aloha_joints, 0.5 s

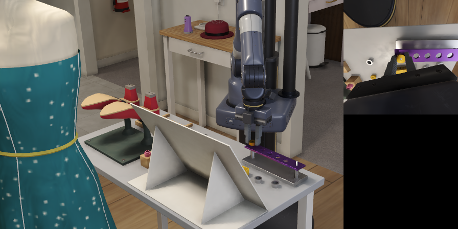R joints -17 35 92 0 53 31, 474 125 878, 0 0 -100, 24 97 0, 24. Torso joints 455. Camera 2017 479 1663, -85 -35 -40, -36 93 -6
[-0.294, 0.604, 1.610, -0.002, 0.932, 0.542, 0.22, 0.455]

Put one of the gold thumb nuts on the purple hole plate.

[-0.296, 0.609, 1.609, -0.004, 0.923, 1.614, 0.00, 0.455]
